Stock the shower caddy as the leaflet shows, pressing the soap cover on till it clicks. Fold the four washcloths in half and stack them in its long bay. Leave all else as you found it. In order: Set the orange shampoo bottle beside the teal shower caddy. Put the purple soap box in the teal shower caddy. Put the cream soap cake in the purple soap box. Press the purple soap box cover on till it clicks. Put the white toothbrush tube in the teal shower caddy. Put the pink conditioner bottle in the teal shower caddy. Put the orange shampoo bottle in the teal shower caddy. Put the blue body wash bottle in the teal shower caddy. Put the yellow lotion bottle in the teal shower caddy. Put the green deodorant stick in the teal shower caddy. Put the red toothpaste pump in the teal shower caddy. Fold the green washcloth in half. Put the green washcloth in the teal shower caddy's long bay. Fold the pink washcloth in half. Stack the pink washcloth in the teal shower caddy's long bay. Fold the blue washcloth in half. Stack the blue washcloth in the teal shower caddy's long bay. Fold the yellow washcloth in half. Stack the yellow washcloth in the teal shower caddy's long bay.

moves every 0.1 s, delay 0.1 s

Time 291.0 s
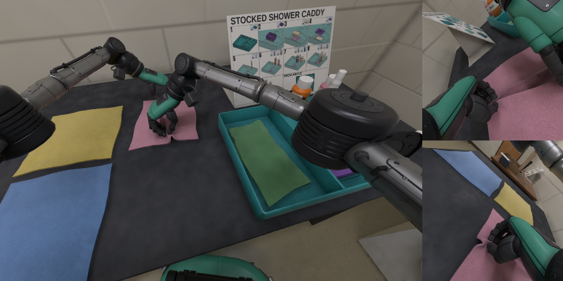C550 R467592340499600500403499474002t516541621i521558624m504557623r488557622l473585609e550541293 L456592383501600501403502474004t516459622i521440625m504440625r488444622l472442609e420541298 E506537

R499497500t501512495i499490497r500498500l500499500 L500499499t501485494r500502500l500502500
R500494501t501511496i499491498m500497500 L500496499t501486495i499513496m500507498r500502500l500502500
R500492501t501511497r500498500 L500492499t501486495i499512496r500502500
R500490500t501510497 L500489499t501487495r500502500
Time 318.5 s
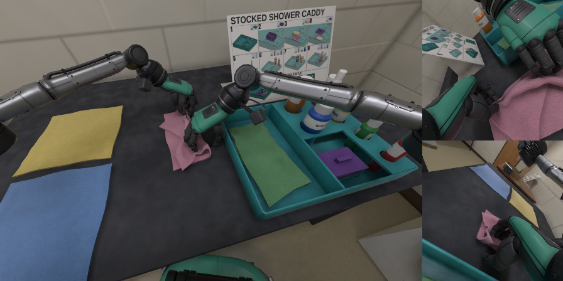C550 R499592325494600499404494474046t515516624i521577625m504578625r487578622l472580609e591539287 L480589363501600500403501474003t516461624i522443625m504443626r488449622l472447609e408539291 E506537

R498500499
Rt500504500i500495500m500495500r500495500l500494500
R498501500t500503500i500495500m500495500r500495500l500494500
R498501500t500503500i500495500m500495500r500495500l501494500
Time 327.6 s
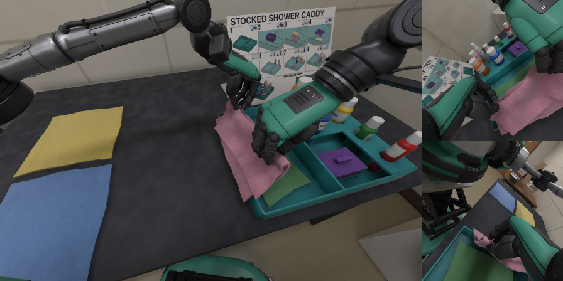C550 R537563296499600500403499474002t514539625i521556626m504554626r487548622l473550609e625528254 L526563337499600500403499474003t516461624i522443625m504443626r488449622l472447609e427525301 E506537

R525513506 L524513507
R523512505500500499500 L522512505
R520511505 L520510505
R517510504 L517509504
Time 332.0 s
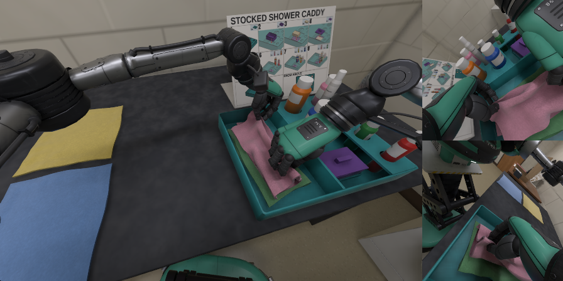C550 R549582299500600500403500474002t514539625i521556626m504554626r487548622l473550609e629534247 L542578341500600500403500474003t516461624i522443625m504443626r488449622l472447609e442532304 E506537

R513510503 L508514502
R512508503 L506512502
R510506502 L505511500
R508505502 L504509501
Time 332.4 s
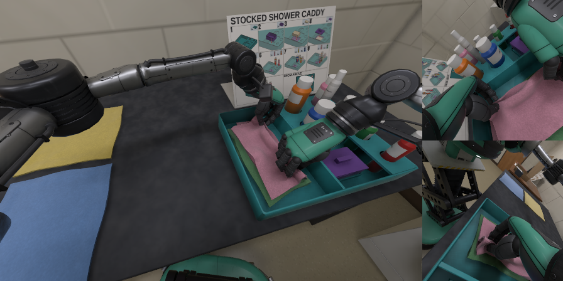C550 R554586300500600500403500474001t514539625i521556626m504554626r487548622l473550609e629535245 L546584342500600500403500474003t516461624i522443625m504443626r488449622l472447609e445535304 E506537

R507504501 L503507501
R504503501 L502504500
hold
R500500500
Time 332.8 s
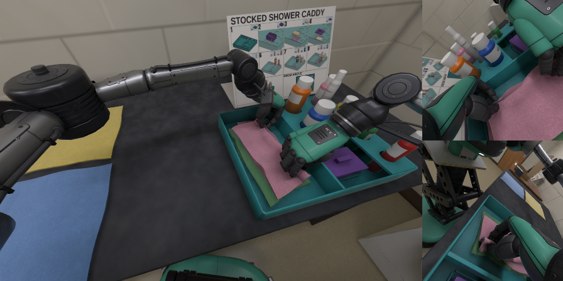C550 R557587301500600500403500474002t514539625i521556626m504554626r487548622l473550609e630535245 L547587342500600500403500474003t516461624i522443625m504443626r488450622l472447609e446536305 E506537

hold
L500499500
L500494500e500494500
L501487501e501491500
L502484501
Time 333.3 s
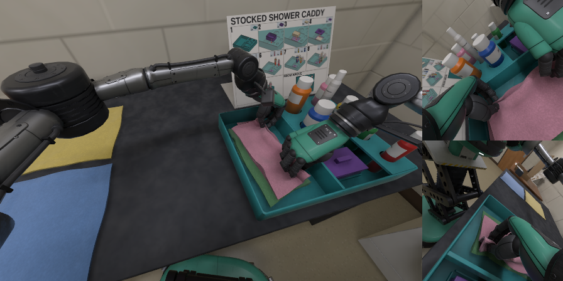C550 R557587301500600500403500474002t514539625i521556626m504554626r487548622l473550609e630535244 L547584343500600500403500474003t516461624i522443625m504443626r488450622l472447609e446534305 E506537

L502484500
L502486500
L501488501
L501493501
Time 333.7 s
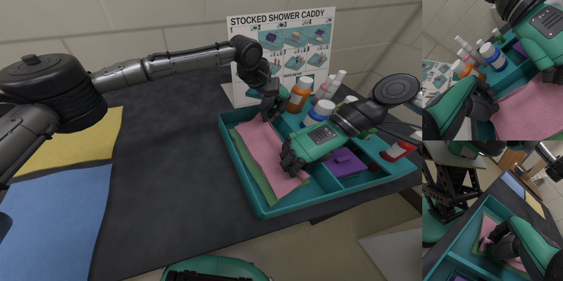C550 R557587301500600500403500474002t514539625i521556626m504554626r487548622l473550609e630535244 L548579343500600500403500474003t516461624i522443625m504443626r488450622l472447609e447532305 E506537

hold
hold
hold
L499506500
L498513500
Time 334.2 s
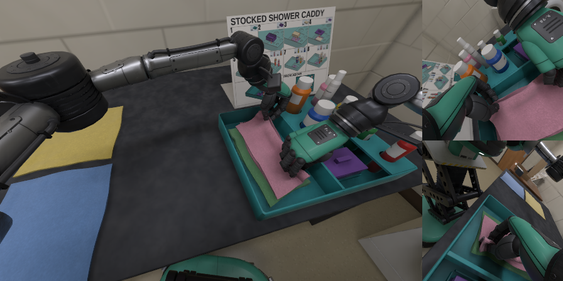C550 R557587301500600500403500474002t514538625i521556626m504554626r487548622l473550609e630535244 L548578343500600500403500474003t516461624i522443625m504443626r488450622l472447609e447532305 E506537

L498515500
L499514499
L499512499
L499510500
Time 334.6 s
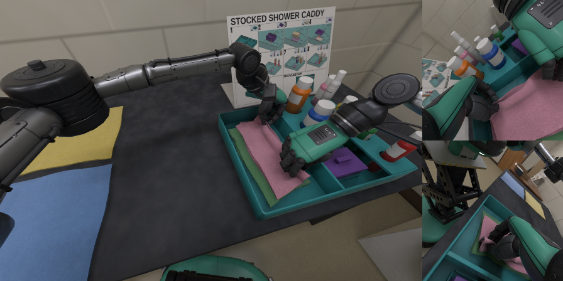C550 R557587301500600500403500474002t514539625i521556626m504554626r487548622l473550609e630535244 L547585342500600500403500474003t516461624i522443625m504443626r488450622l472447609e447535305 E506537

hold
hold
L500501499
hold
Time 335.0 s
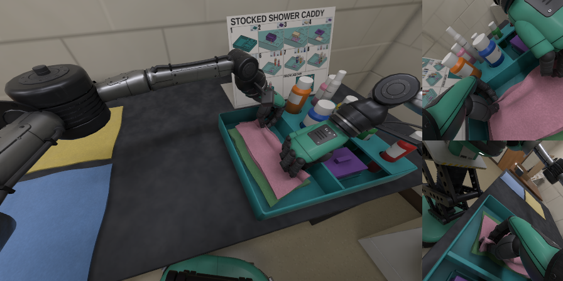C550 R557587301500600500403500474002t514539625i521556626m504554626r487548622l473550609e630535245 L547586343500600500403500474003t516461624i522443625m504443626r488450622l472447609e446536305 E506537

Rt503519493
Rt503512495i500495497m500498498r500504501l499504501 Lt500492497i499505498m500502499r500496500l500496500
Rt502498498i500505499m500507499r500513501l498510501 Lt499503500i499496500m500495500r500490500l499490500
Rt501488500i500512500m500514500r500517500l499517500 Lt499511501i499490500m500490500r500486500l501488500
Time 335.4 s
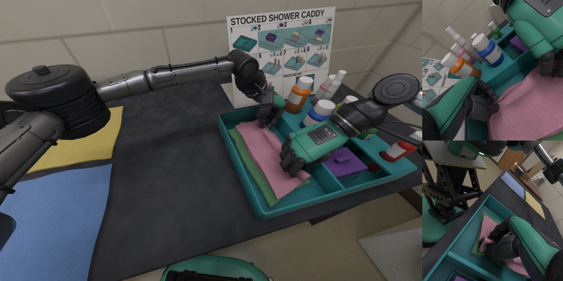C550 R557587301500600500403500474003t514538624i521557625m504556625r487552622l472553610e630535245 L547587342500600500403500474005t516462624i521442625m504442626r488446622l472444609e446536305 E506537

Rt501486500i499512500m501512499l501518499 Lt499513501i500490500m500490500r500490500l500490500
Rt500487501m501512500r501507499l501512499 Lt499513501i500491500m500492500r500492500l500492500
Rt500494500m500505500r500506500 Lt500505500i500497500m500497500r500495500l500494500
Rt500499500i500501500m500501500r500504500 L500499500
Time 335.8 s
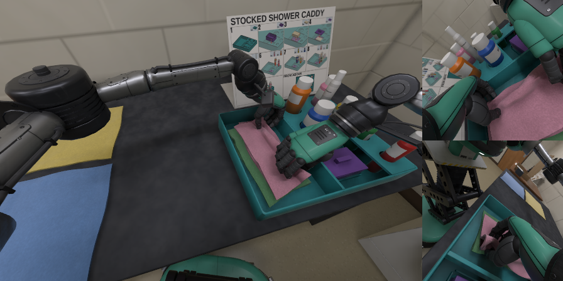C550 R557587301500600500403500474030t515525624i521568625m504570625r488566622l472570609e630535244 L547587342500600500403500474028t515475624i521432625m504432625r488434622l472432609e446536304 E506537

L500499500i500501500
Rm500499500
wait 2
R500491500 L500492500
R500481500 L500483500e499489500
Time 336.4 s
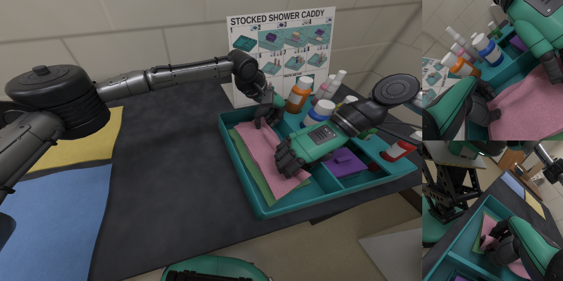C550 R557587301500600500403500474029t515525624i521568625m504569625r487569622l472571609e630535244 L547587342500600500403500474027t515474624i521432625m504432625r488432622l473430609e446536305 E506537

R499473499 L499474499e498485500
R497469499 L496469498e496485500
R493466498e499489504 L492467498e492486499
R489466497 L488467497e489486499
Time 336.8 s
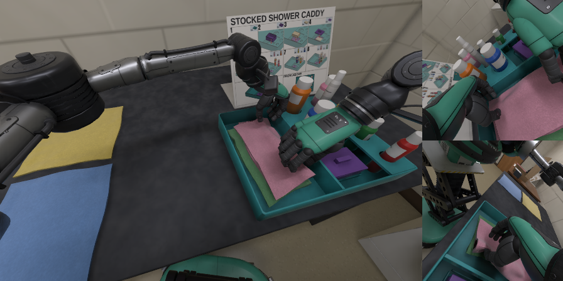C550 R556575301500600500403500474029t515525624i521569625m504569625r487569622l472571609e629532245 L546575342500600500403500474027t515474624i521433625m504432625r488432622l473430609e444529305 E506537

R484471496 L483471496e485488498
R480477494 L480477494e481491497
R478483494 L479482494e479493496
R479488494 L479488494e480496496
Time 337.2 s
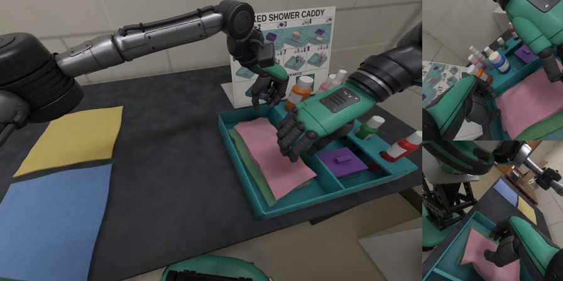C550 R549563298500600500403500474029t515525624i521569625m504569625r487569622l472571609e628528250 L539564340500600500403500474027t515474624i521433625m504432625r488432622l473430609e437525303 E506537

R481492495 L482491496e483497496
R484494496 L485494496e486498496
R491497498
L498499499
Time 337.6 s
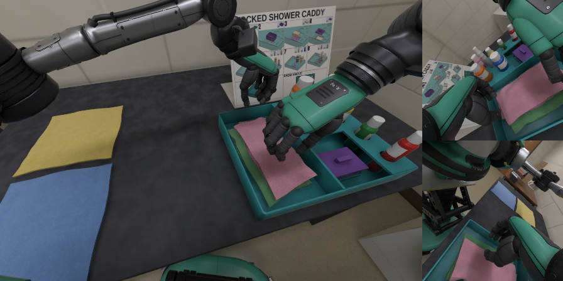C550 R541560297500600500403500474029t515525624i521569625m504569625r487569622l472571609e626527253 L532561338500600500403500474027t515474624i521433625m504432625r488432622l473430609e431524302 E506537

L500501500
L500500500
R497500500t500497500i500503500m500503500r500503500l500504500 L497500500t500503500i500497500m500497500r500496500l500497500
R484501499t500491500i500509500m500508500r500509500l500509500 L484501499t500508500i500491500m500491500r500491500l500491500
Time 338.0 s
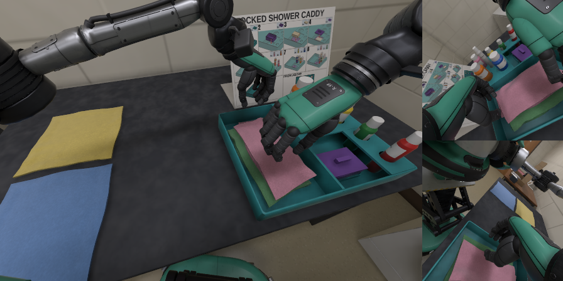C550 R541561297500600500403500474029t515525624i521569625m504569625r487569622l472571609e626527253 L531561338500600500403500474027t515474624i521433625m504432625r488432622l473430609e431524302 E506537

R470503499t500486500i500514500m500514500r500511500l501513500 L469503499t500514500i500486500m500486500r500489500l501489500
R458504499t500487500i500513500m500513500r500512500l500513500 L458503499500500499500t500514500i500486500m500487500r500489500l501490500
R453505498m500508500r500508500e479496531 L453504500r500491499e462505484
R452505498l500503500e476494531 L452505499l499495500e462504481
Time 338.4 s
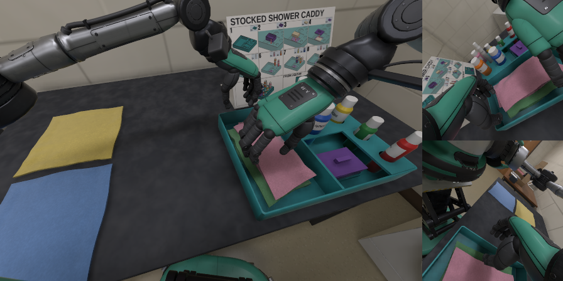C550 R528562296500600500403500474056t515512624i521583625m504583625r487581622l472585609e619526265 L518562338501600501403501474055t515488624i521418625m504418626r488420622l473418610e417527297 E506537

R453504499500501501500e473495531 L454505498r500497500l499496500e466505480
R453504499e471496530 L454505498e468506478
R453505499e468496528 L453505499e469506477
R453505499e466495526 L452504499500501500500e471505475
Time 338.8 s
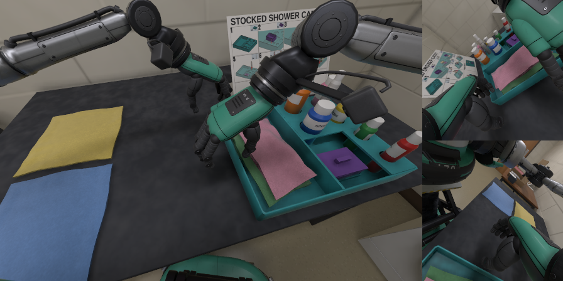C550 R507564296500600499403500475060t515510624i521584625m504584625r487584622l472587609e606524278 L498564337501600501403501474060t515491624i521416625m504416625r488415622l472413610e402529287 E506537

R453505498e465496524 L452505499e473505474
R455504498e465496521 L455504499e477504475
R459505498e466497518 L458504499499500500500e480503476
R464503499e469497514 L463503499
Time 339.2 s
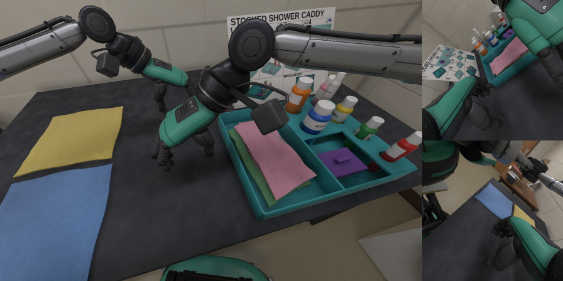C550 R488567295500600499403500475060t515509624i521584625m504584625r487584622l472587609e591522287 L478566337501600501403502475060t515491624i521416625m504416625r488415622l472413610e392531276 E506537

R468503499e472498511 L468504499
R473502499e476498508 L473502499
R478502499 L478502499
R487501500 L488501500
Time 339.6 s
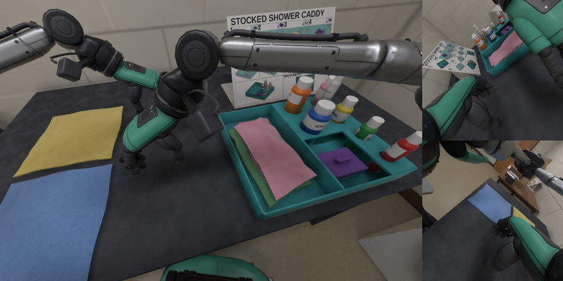C550 R475568294500600499403500475060t515509624i521584625m504584625r487584622l472587609e580522291 L465568337502600500403502475060t515491624i521416625m504416625r488415622l472413610e387532269 E506537

R496500500
hold
hold
hold
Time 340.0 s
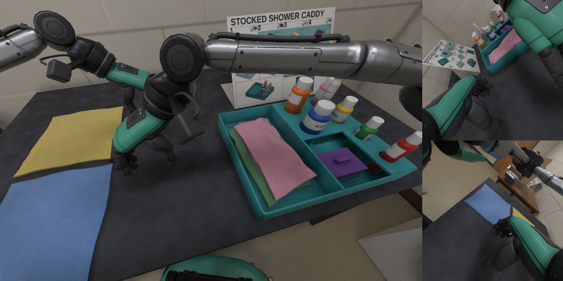C550 R473568294500600500403500475060t515509624i521584625m504584625r487584622l472587609e579522291 L463568337501600500403501475060t515491624i521416625m504416625r488415622l472413610e387532269 E506537

hold
B499501500
L500500500 B496505500
B491511500
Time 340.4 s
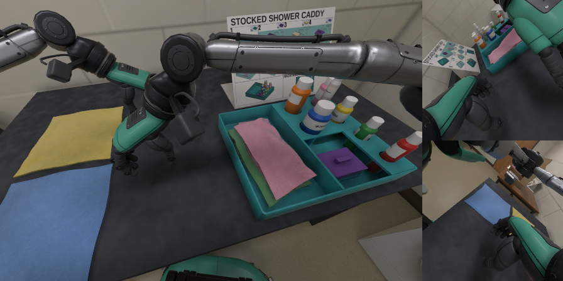C550 R473568294500600500403499475060t515509624i521584625m504584625r487584622l472587609e578522291 L463568337501600500403501475060t515491624i521416625m504416625r488415622l472413610e386532268 E506537

B485518500
B480523501
B477527501
B474531500
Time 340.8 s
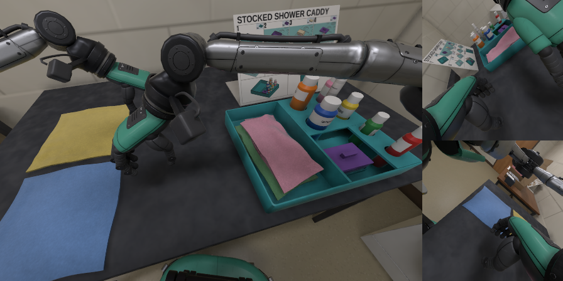C550 R473568294500600500403500475060t515509624i521584625m504584625r487584622l472587609e577522290 L463568337501600500403501475060t515491624i521416625m504416625r488415622l472413610e385532267 E506537

B470535500
B468538501
B467540501
B466541501
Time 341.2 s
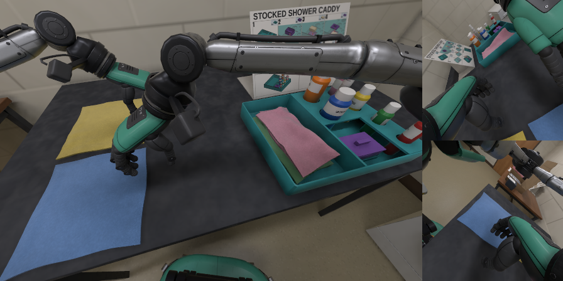C550 R473568294500600500403500475060t515509624i521584625m504584625r487584622l472587609e576522290 L463568337501600500403501475060t515491624i521416625m504416625r488415622l472413610e384532267 E506537

B466540501
B467539500
B469537500
B471534501
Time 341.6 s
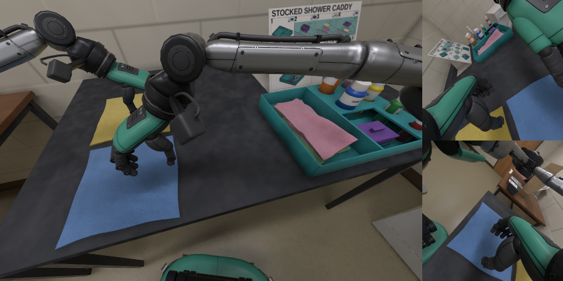C550 R473568294500600500403500475060t515509624i521584625m504584625r487584622l472587609e577522290 L463568337501600500403501475060t515491624i521416625m504416625r488415622l472413610e385532267 E506537

B474530501
B478526500
B483521500
B487515500
